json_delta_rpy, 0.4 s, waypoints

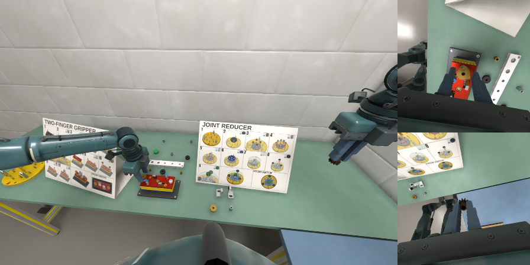R 391 -349 327, -1 -1 -100, 0 -100 1, 13. L 430 278 99, -1 0 -100, 100 -3 -1, 34. Base. Head 5 38. Camera 115 8 596, 78 7 -62, 9 -100 0

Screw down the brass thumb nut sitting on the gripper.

{"right": {"position": {"x": 0.0, "y": -0.1, "z": 0.3}, "grip": 0.00}, "left": {"position": {"x": -0.5, "y": -0.9, "z": 0.1}, "rotation": {"roll": 0.2, "pitch": 0.0, "yaw": 20.7}, "grip": 0.00}}
